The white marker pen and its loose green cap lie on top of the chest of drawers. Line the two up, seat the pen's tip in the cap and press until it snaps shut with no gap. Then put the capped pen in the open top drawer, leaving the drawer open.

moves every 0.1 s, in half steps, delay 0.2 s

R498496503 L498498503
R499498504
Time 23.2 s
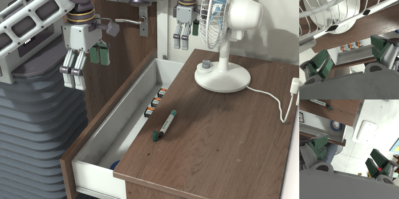C535 R462629464500600500463500407112e376615433 L532669587500600500463500407112e487652668

R503502505500502500500
R508506509500506500500e508490503
R513510513500510500500e509484505
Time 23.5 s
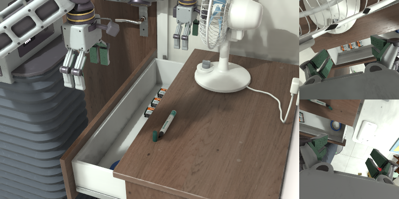C535 R462629464500600500463500407112e377615433 L532669587500600500463500407112e487652668

R519514515498514499500e513484506
R522518517500516500493e516488505
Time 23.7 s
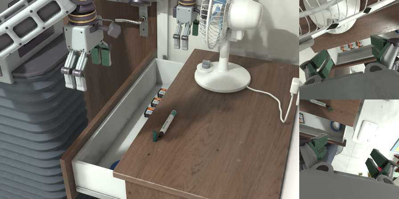C535 R463630465500600500461500408112e377614433 L532669587500600500463500407112e487652668

R524522519500520500500e521490506
R527528521500522500487e523496506
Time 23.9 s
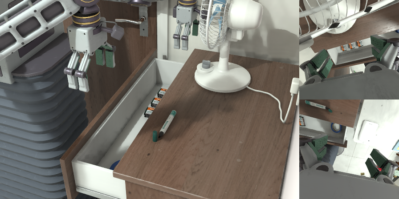C535 R465632466500600500456500410112e377612434 L532669587500600500463500407112e487652668

R531534522498524499500
R534538522498526499492
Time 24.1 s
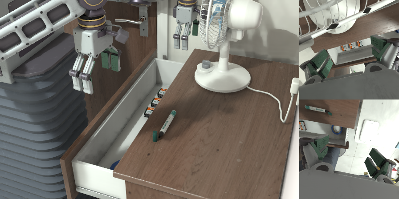C535 R468635468500600500448500415103e380611435 L532669587500600500463500407112e487651668

R535538523501528498500
R534538524501530498491
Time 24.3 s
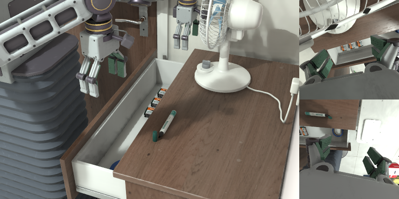C535 R472639470500600499440499420097e384612435 L532669587500600500463500407112e487651668

R533538526500532500500
R534540524498534499490
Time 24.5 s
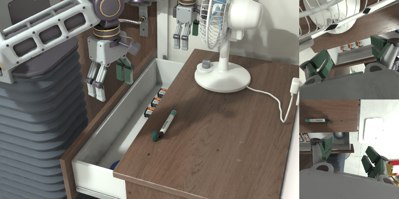C535 R476644472500600500431500427089e387613436 L532669587500600500463500407112e487651668

R537542524500534497500
R535544523500534500489
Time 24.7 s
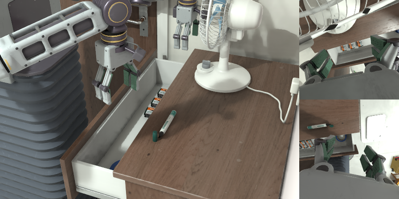C535 R479647474499600500425499434083e389613437 L532669587500600500463500407112e487651668

R532542520500536500500
R530542521498536499491
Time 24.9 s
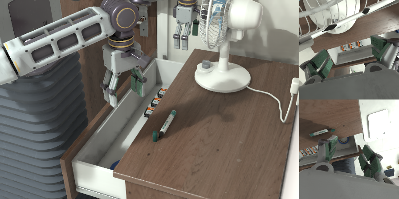C535 R483652476500600500417500444073e392614438 L532669587500600500463500407112e487651668

R529542518500536497500
R528542517500536497493e526506513
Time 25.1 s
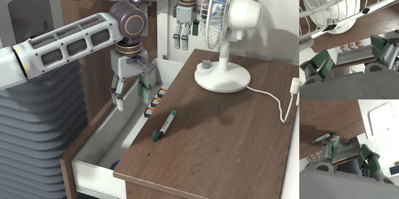C535 R488659479499600500409499459061e397616440 L532669587500600500463500407112e487651668

R525540517500536500500
R524536519500534500495
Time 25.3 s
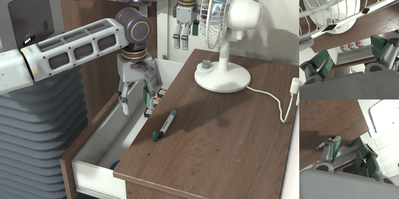C535 R491664480500600500404500472054e400617441 L532669587500600500463500407112e487652668

R521536519501532498500
R517534514500532497497
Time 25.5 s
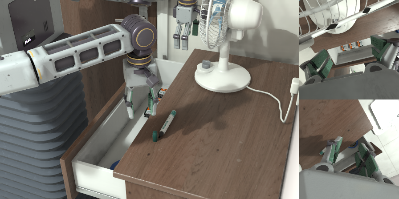C535 R494668482499600500401499486047e403618442 L532669587500600500463500407112e487652668

R514532511498532499500
R511530511500530500500
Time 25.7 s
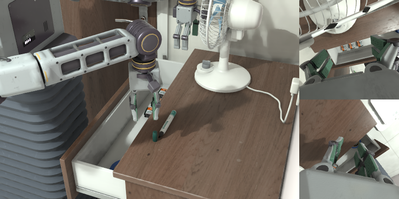C535 R496673483500600500400500498042e404619443 L532669587500600500463500407112e487652668

R510526510500528500500
R510524510498524499500
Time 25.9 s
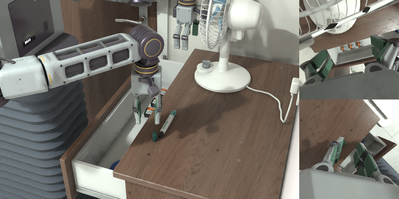C535 R498676484500600500400500507041e405620443 L532669587500600500463500407112e487652668

R508522509498522499500
R507520508500520500500
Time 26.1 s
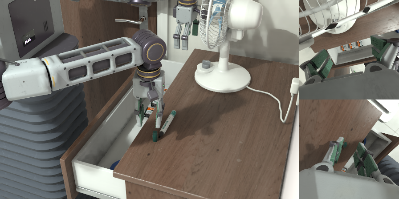C535 R499680485499600500402500520041e407622445 L532669587500600500463500407112e487652668

R503516505500516500500
R502512504500514500500
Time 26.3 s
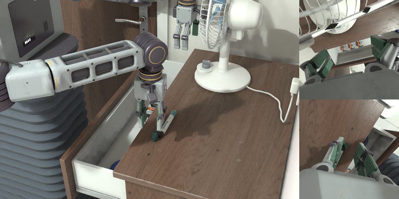C535 R500682486500600500403500526041e408622445 L532669587500600500463500407112e487652668

R502508504501510498500
R502504504500506500500
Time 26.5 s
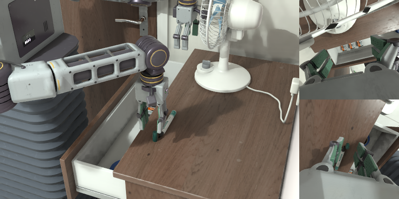C535 R501684486499600500406499533041e408623445 L532669587500600500463500407112e487652668

hold
hold
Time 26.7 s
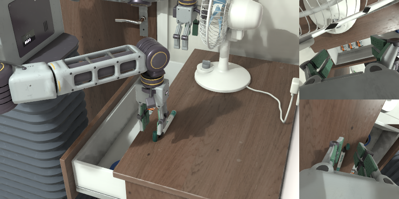C535 R501685486500600500407500536041e409624445 L532669587500600500463500407112e487652668

hold
hold
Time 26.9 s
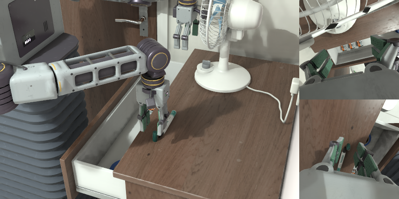C535 R501686486499600500407499537041e409624446 L532669587500600500463500407112e487652668

hold
R499494504
R498494506
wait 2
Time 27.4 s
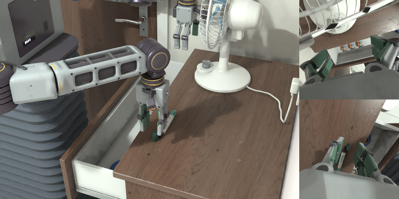C535 R501685486499600500407499537041e409624446 L532669587500600500463500407112e487652668

R499496502
hold
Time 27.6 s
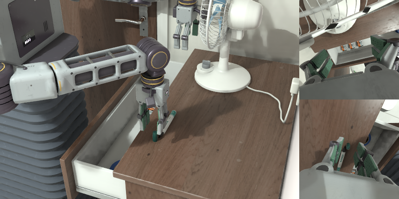C535 R501685487499600500407499537041e409624446 L532669587500600500463500407112e487652668

R499500502
R499506502498500499496
R498512503
R498516503500500500496
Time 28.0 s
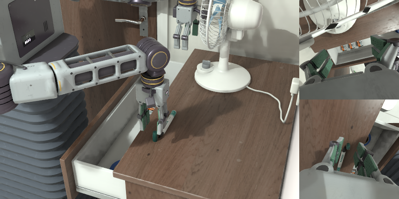C535 R501685487499600500407499537041e409624446 L532669587500600500463500407112e487652668

R498520503
R498520503501500498497
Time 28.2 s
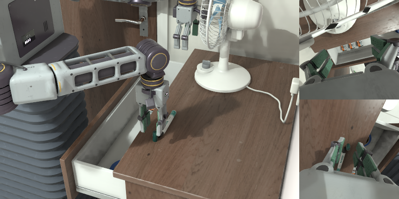C535 R501687487500600499407500537037e409624445 L532669587500600500463500407112e487652668

R498522503
R497524500
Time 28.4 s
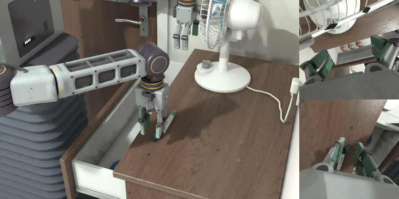C535 R501689487499600500407500537035e409625445 L532669587500600500463500407112e487652668

R499522502
R499518502500500500497
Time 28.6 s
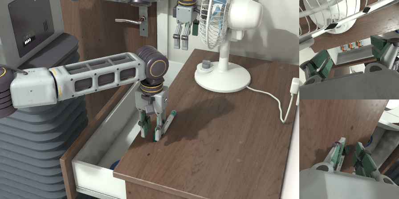C535 R500692487500600500407500537031e408626445 L532669587500600500463500407112e487652668

R499512502
R499506502
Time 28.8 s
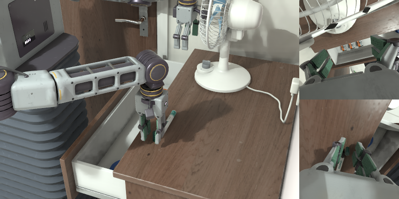C535 R500695486500600500407500537029e408628445 L532669587500600500463500407112e487652668

R499502502
hold
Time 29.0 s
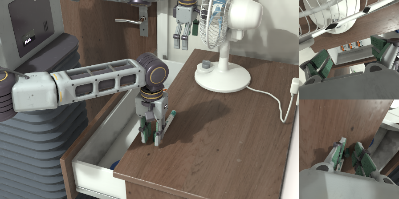C535 R500697486500600500407500537028e408628445 L532669587500600500463500407112e487652668

hold
R498496503500500500472
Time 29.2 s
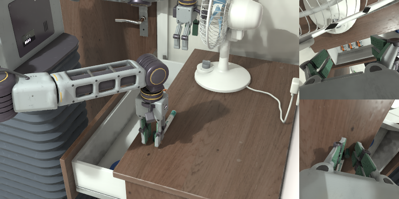C535 R500697486500600500407500537028e408629445 L532669587500600500463500407112e487652668

hold
hold
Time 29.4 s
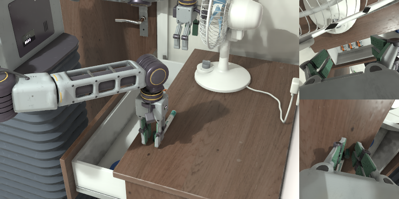C535 R500697486500600500407500537028e408629445 L532669587500600500463500407112e487652668

hold
hold
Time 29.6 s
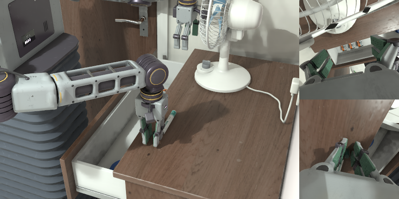C535 R500697486500600500407500537015e408629445 L532669587500600500463500407112e487652668

hold
hold
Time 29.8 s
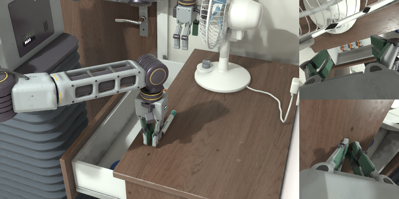C535 R500697486500600500407500537015e408629445 L532669587500600500463500407112e487652668

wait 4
R500496503
R500494503 L497498500e503488500
R500492503 L493498499e503484502
R500488503 L492494501e502482507
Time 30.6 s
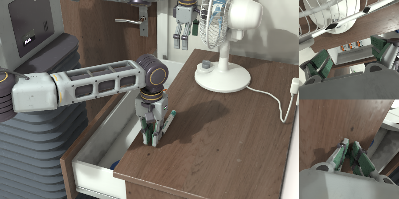C535 R500697486500600500407500537015e408629445 L532669587500600500463500407112e487652668

R499498504 L498502503
hold
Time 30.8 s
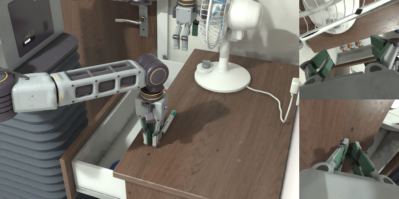C535 R500697486500600501407500537015e408628445 L532669586500600500463500407112e487651668

hold
R499496504 L501500506
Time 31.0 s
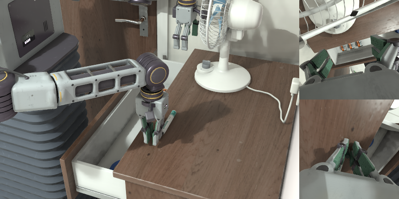C535 R501696486500600501407500537015e409628445 L532669586500600500463500407112e487651668

hold
L494500495496500502500e504494495
R499494504 L484504469492500504500e507484495
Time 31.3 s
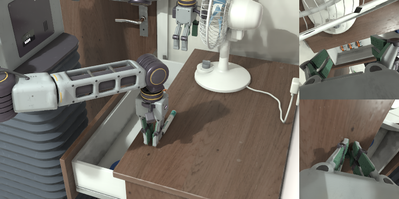C535 R500697486500600501407500537015e409628445 L532669586500600500463500407112e487651668

R499488504 L478506450486500504500e511478486
R499498504 L499500504500500500500
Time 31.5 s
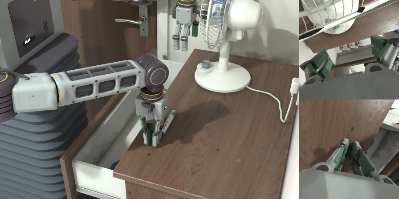C535 R500697486500600500407500537015e409628445 L531670585499600499462499407112e487650669

hold
hold
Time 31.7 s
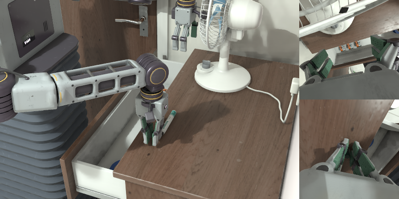C535 R500696486500600501407500537015e408628445 L531669585499600499462499407112e487650669

hold
hold
